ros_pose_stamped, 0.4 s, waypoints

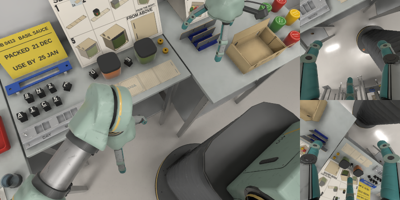R 438 -117 310, 0 0 -100, 0 100 0, 142, tips 0 -82 147, 71 41 147, -71 41 147. L 365 269 222, 0 0 -100, 0 -100 0, 142, tips 0 82 147, 71 -41 147, -71 -41 147. Base. Camera 233 297 785, 28 -27 -92, -61 -79 4
right_pose: {position: {x: 0.4378, y: -0.1167, z: 0.3096}, orientation: {x: 0.000, y: -1.000, z: 0.000, w: 0.001}}
right_gripper: {position: 0.1421}
right_thumb: {thumb_x: 0.0000, thumb_y: -0.0818, thumb_z: 0.1467}
right_index: {index_x: 0.0707, index_y: 0.0407, index_z: 0.1467}
right_middle: {middle_x: -0.0707, middle_y: 0.0407, middle_z: 0.1468}
left_pose: {position: {x: 0.3648, y: 0.2688, z: 0.2223}, orientation: {x: 1.000, y: 0.000, z: -0.001, w: 0.001}}
left_gripper: {position: 0.1421}
left_thumb: {thumb_x: 0.0000, thumb_y: 0.0820, thumb_z: 0.1466}
left_index: {index_x: 0.0711, index_y: -0.0411, index_z: 0.1465}
left_middle: {middle_x: -0.0711, middle_y: -0.0410, middle_z: 0.1465}
base: {forward: 0.0000, left: 0.0000, turn_left: 0.000}

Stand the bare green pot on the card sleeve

right_pose: {position: {x: 0.4376, y: -0.1157, z: 0.3098}, orientation: {x: 0.000, y: -1.000, z: 0.000, w: 0.002}}
left_pose: {position: {x: 0.3646, y: 0.2696, z: 0.2223}, orientation: {x: 1.000, y: 0.000, z: -0.001, w: 0.000}}
base: {forward: 0.0542, left: 0.0991, turn_left: -0.094}
